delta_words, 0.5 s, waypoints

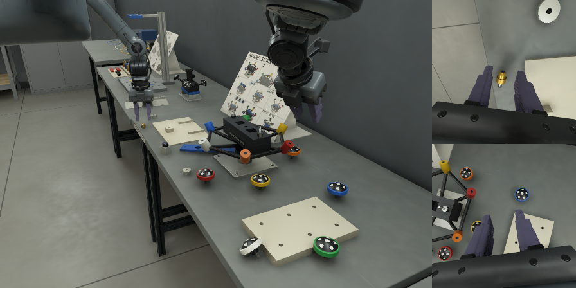R 212 265 723, 37 82 44, 76 0 -65, 36. L -308 489 1305, 0 100 -4, 99 0 15, 36. Base. Camera 531, 0 43 90, 100 0 0

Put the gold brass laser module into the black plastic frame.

R right 0 L left 1 down 32 tipaway 0
